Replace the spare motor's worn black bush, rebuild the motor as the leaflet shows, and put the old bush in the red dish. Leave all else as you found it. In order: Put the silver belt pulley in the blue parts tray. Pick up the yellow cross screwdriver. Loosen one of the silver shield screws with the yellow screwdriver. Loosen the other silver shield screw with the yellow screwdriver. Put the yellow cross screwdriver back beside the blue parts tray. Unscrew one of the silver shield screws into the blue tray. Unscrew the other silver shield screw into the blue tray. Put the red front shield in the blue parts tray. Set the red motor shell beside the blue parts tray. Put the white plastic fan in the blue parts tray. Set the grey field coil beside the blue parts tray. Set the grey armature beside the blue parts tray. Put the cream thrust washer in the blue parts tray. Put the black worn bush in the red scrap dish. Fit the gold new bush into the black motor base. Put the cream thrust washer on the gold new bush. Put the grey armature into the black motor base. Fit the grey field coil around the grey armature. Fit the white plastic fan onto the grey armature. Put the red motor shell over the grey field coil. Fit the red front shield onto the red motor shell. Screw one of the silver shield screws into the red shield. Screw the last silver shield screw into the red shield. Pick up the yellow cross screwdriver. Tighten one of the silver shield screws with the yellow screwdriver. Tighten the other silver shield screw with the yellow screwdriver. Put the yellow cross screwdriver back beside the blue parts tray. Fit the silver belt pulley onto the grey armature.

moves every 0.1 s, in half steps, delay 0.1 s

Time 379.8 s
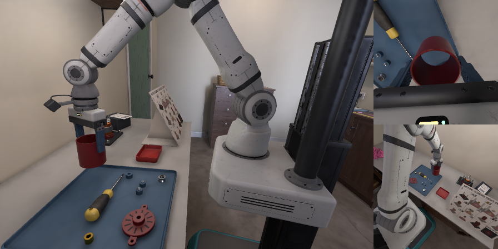C519 R426570376499600501410499543080e495449385

R502540498
R502538502
R502532502
R502524502
R500512500
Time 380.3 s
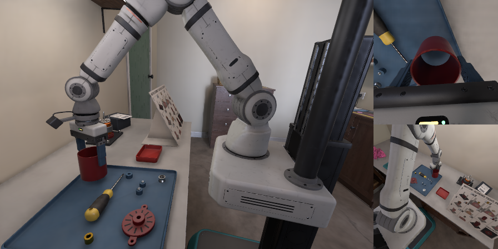C519 R427580376499600501410499543080e490453384

hold
hold
R500498500
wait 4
R500502500
R500504500
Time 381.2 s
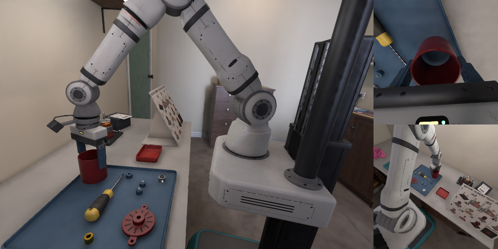C519 R427581376499600501410499543080e490454384

R500506500
R502504500
R502504500
hold
R500502500
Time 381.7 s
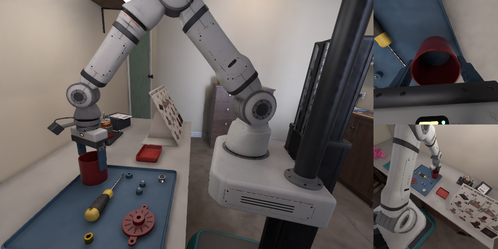C519 R427583376499600501410499543080e489455384

R500502500
R500504500
R500504500
R500498500
hold
hold
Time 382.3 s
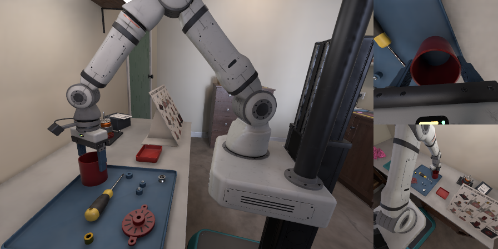C519 R427583376499600501410499543080e489455384

hold
hold
hold
R502500500500500500514
hold
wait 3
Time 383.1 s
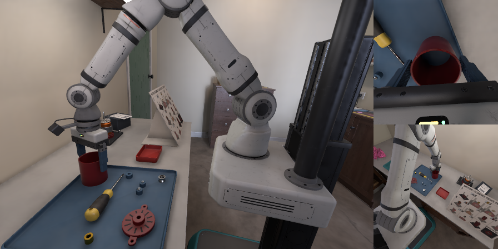C519 R427583376499600501410499543094e489455384

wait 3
R500488500
R500474500
R500456500
R501444504
R496432513
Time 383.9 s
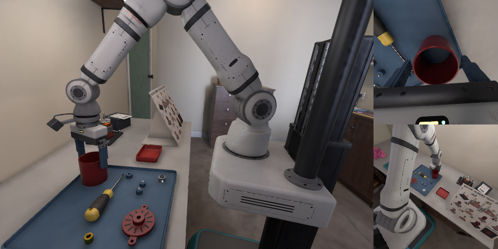C519 R427577376499600501410499543094e493451384

R490428526
R482440548
R473460570
R468474585
R467480589
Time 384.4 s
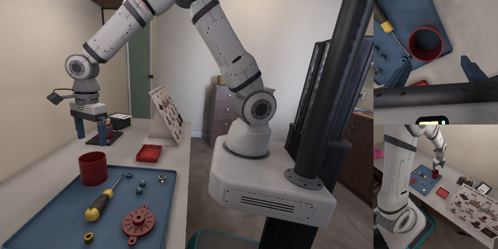C519 R423563387499600500410499543094e496448391

R469480589
R468478587
R468478587
R470478586
R470480586
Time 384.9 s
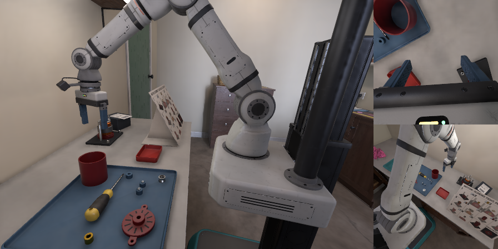C519 R415558409499600500410499543094e493450401

R470480586
R469482589
R469484591
R469490591
R469494593
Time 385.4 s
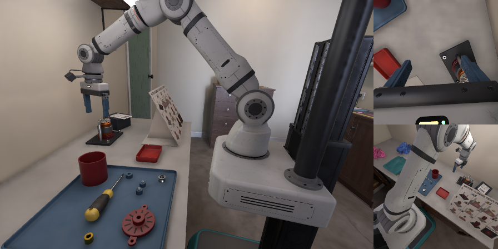C519 R407553432499600500410499543094e488457412

R473500590
R478504585
R481506576
R483504568
R485506555
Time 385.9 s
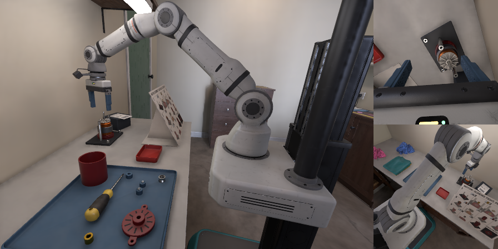C519 R400554453499600500410499543094e483466422

R489510544
R493520530
R495530517
R499534506
R500532502
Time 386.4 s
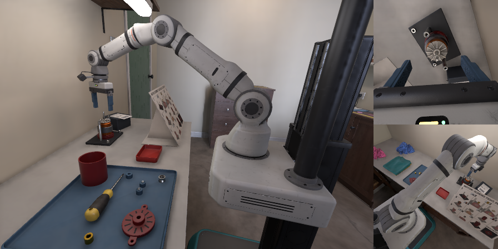C519 R398558462499600500410499543094e480472426

R502528502
R500522502
R500512500
hold
hold
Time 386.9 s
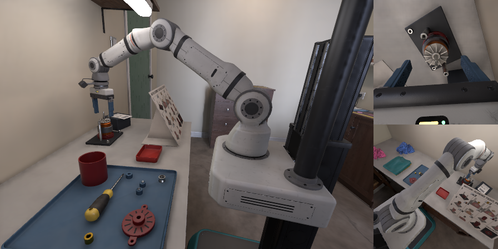C519 R398564462499600501410499543094e479474427

hold
R500500500
hold
hold
R500500500
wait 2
R500502500500500500472
R500508502
R500512502
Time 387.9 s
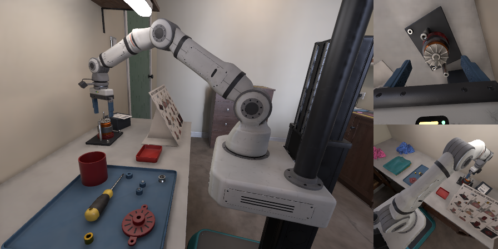C519 R398565462499600501410499543088e479474427

R500512500
R500512500
R500512500
R500514502
R500512500
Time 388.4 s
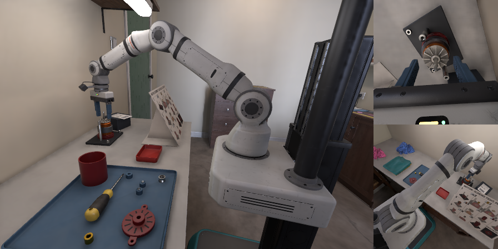C519 R398568462499600501410499543066e478476427

R502512500
R502510500
R502510500
R500510500
R500510500
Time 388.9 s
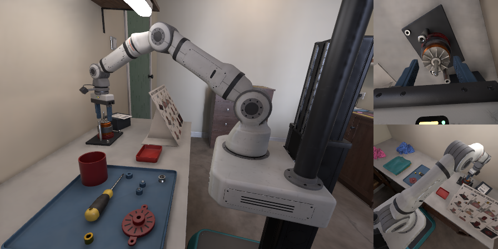C519 R398571462499600501410499543066e477477427

R498512500
R500510500
hold
hold
R500498500
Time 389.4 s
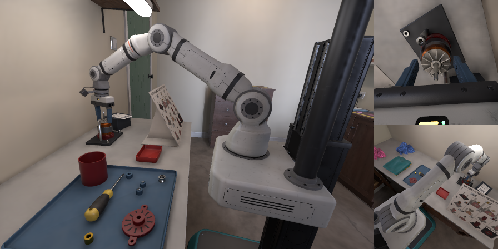C519 R398573462499600501410499543066e477477428

hold
R500500500500500500495
hold
hold
R500500500500500500495
hold
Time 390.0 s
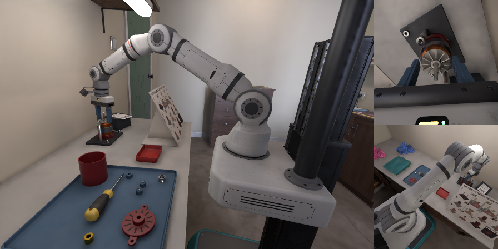C519 R398573462499600501410499543056e477478428

R500498500500500500495
hold
R500498500500500500495
hold
hold
R502500500
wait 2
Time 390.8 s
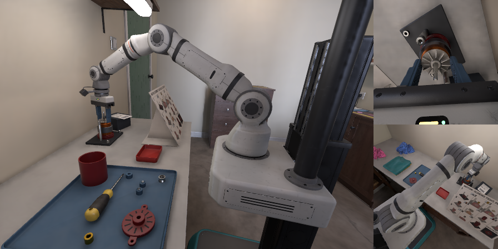C519 R398573462499600501410499543053e477477428

hold
R500496500
R500492500
R500488500
R500488500
R500488500
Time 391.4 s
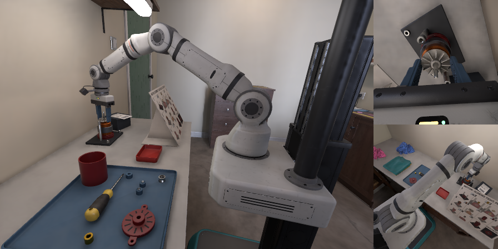C519 R398571462499600501410499543053e477477427

R500488500
R500486500
R500486500
R500488500
R500488500
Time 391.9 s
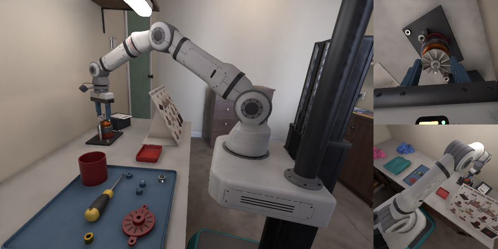C519 R398568462499600501410499543053e478476427

R502488500
R502486500
R502488500
R500486500
R500486500
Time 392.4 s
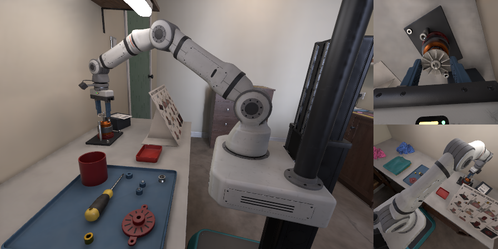C519 R398565462499600501410499543053e479474427

R500486500
R500488500
R500488500
R500486500
R500486500
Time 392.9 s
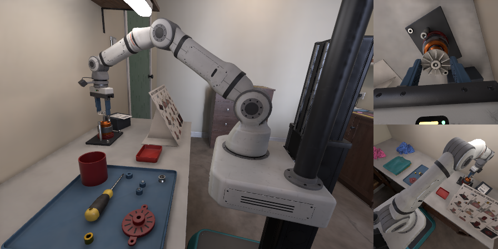C519 R398562462499600501410499543053e479473427

R500486500
R502488500
R502488500
R502488500
R500486500
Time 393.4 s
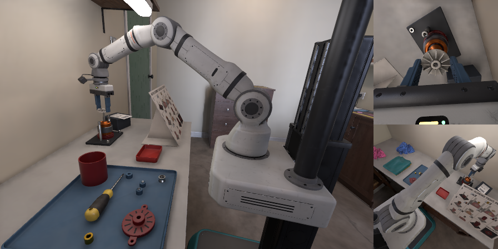C519 R398559462499600501410499543053e480472426

R502486500
R502488500
R500488500
R500490500
R500492500
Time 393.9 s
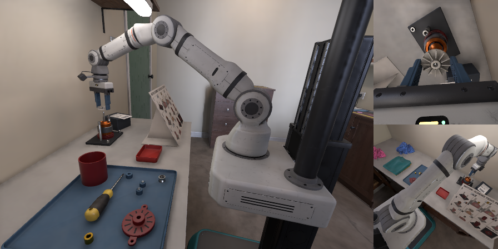C519 R398556462499600501410499543053e481471426

hold
hold
hold
R502500489
R506500477
R511498459
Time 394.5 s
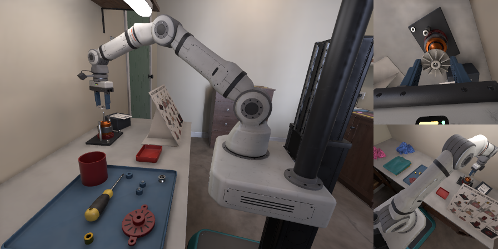C519 R398556461499600501410499543053e481470425

R513496449
R517496434
R521498423
R524498415
R523496413
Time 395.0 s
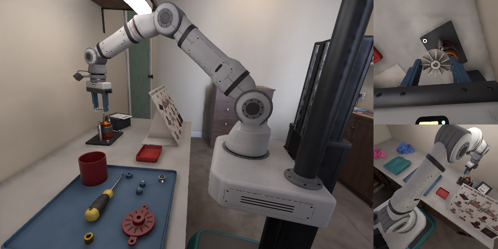C519 R403555445499600501410499543053e486461416

R523496409
R524498406
R524502406
R523504409
R519508409
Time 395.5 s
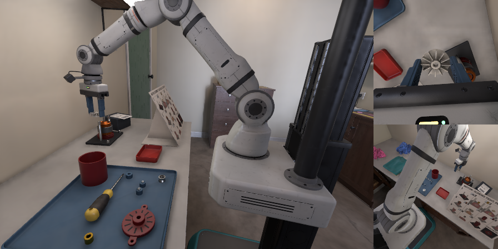C519 R409555422499600501410499543053e491453405

R516512408
R518516407
R520516407
R521516409
R519516409
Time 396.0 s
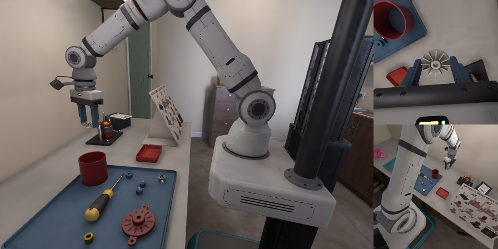C519 R414559399499600501410499543053e493450394

R517514412
R519512411
R517512410
R516514408
R519516409
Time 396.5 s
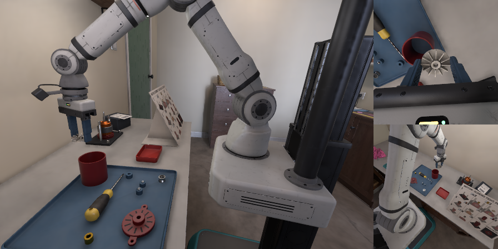C519 R418562376499600501410499543053e494450384

R521516411
R519516411
R517516410
R516516408
R516516408
